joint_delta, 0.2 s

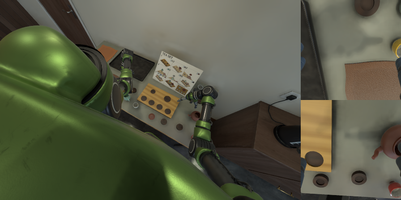R joints -17 18 79 40 -96 95, 536 -4 165, 0 0 -100, 30 -95 0, 126, tips 0 -75 146, 12 74 147, -12 74 147. L joints 41 32 54 -28 -115 -46, 443 595 141, 0 0 -100, -100 0 0, 126, tips 0 75 145, 12 -74 147, -12 -74 147. Torso joints 764. Base. Head 37 65. Camera 83 39 967, 33 25 -91, 61 -80 0

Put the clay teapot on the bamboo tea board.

R522470553493538579500
